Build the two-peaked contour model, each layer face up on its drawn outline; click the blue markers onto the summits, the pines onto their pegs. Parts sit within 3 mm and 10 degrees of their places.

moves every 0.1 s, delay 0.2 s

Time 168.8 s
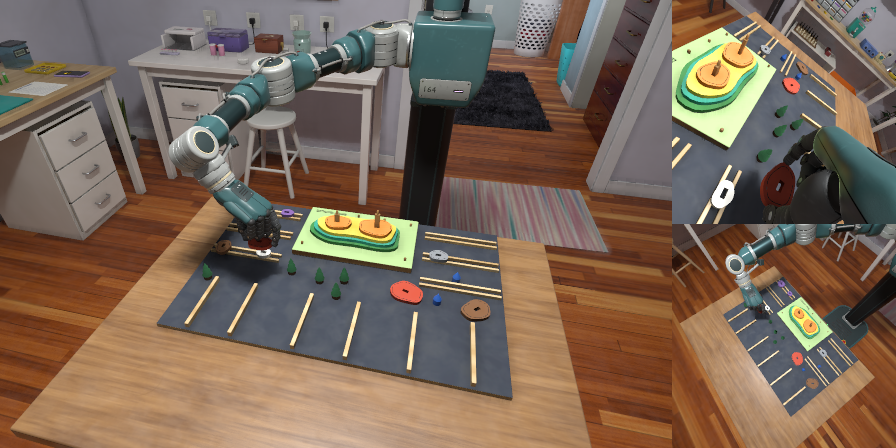C537 R458639424498600500595502469029t515521626i515586625m506544570r490540563l479539557e462583503

R525494519500496500500
R526498519500496500500
R526500519500496500500e491498517
R526500519500496500500e492497515
R526500519501496500500
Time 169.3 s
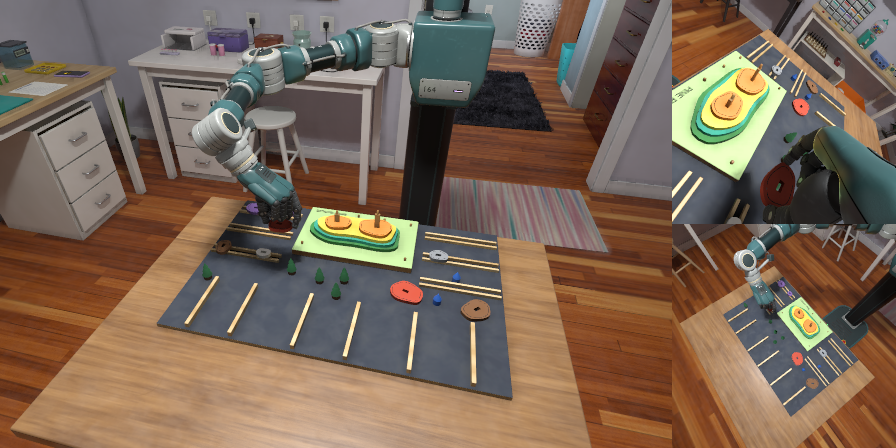C537 R467635431497600500597503475029t515521626i515586625m506544570r490540563l479539557e455581514

R526500519501496500500
R526499519500496500500
R526500520500496500500
R526500520500497499500
R526500518500497499500
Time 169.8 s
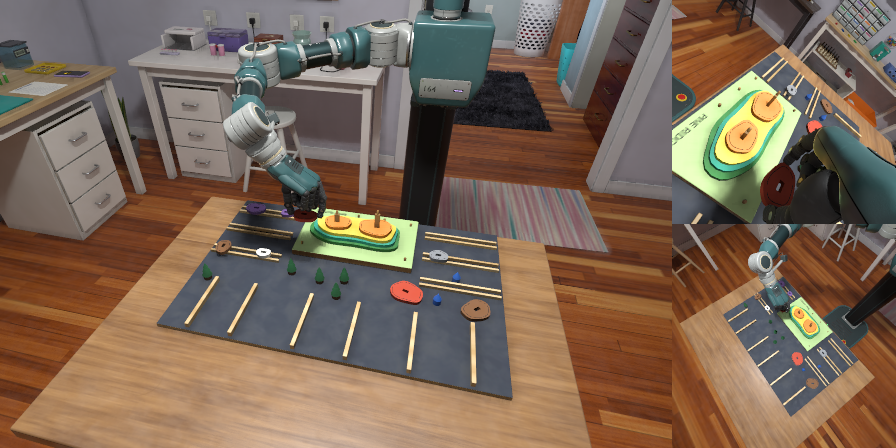C537 R482635441496600500598504482029t515521626i515586625m506544570r490540563l479539557e452580522

R524500517
R522500516
R520500515501499500500
R518501513
R515502511500500500500e498497506
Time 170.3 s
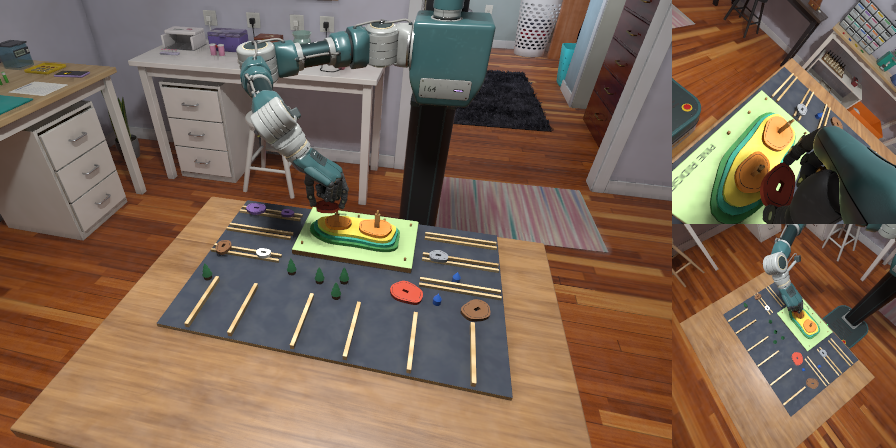C537 R493635450497600500599503486029t515521626i515586625m506544570r490540563l479539557e450580527

R512503509
R508505505
R505507503
R502506501
R501503501
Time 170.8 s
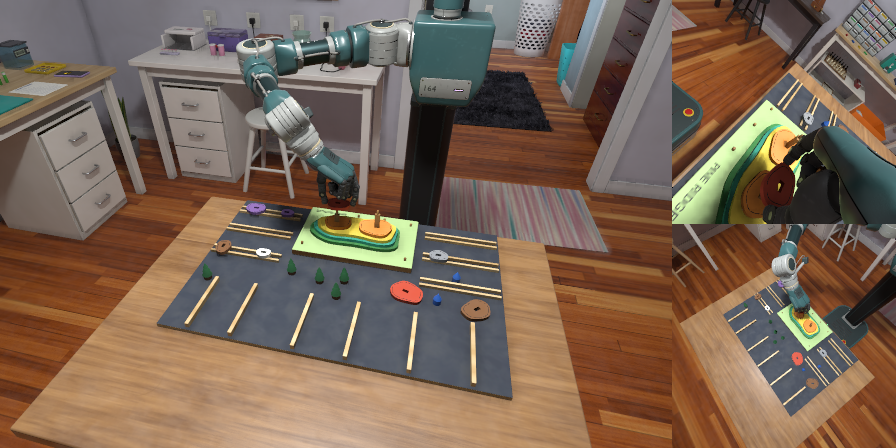C537 R499637454496600501599504486029t515521626i515586625m506544570r490540563l479539557e449580530

hold
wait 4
R500500499
hold
hold
hold
